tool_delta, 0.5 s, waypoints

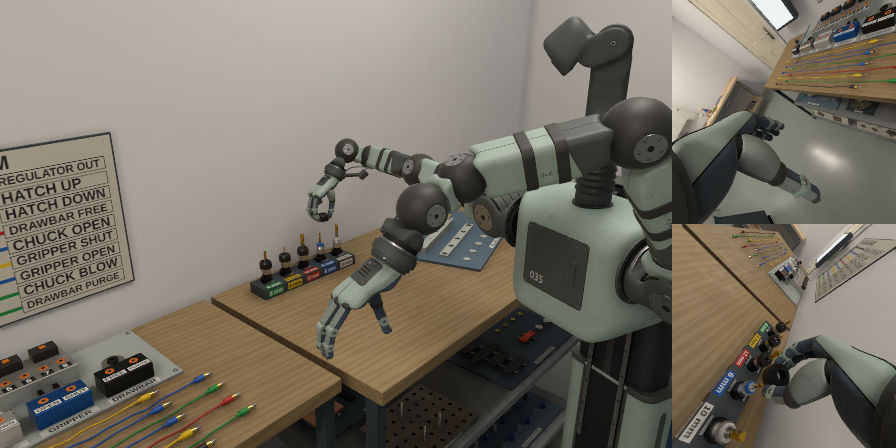R -52 545 1539, 0 100 -1, -83 -1 -56, 28, tips 13 18 105, 20 59 105, 5 59 105, -9 36 48. L 17 423 688, 0 100 0, 91 0 42, 81, tips 13 10 103, 18 -89 104, 3 -89 105, -11 -90 102. Base. Camera 1579, -1 35 94, 100 3 0

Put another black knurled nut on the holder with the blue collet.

R486505531500500505485t500508499i499496499m500496499r500500499 L500500500500500500500 B500500500
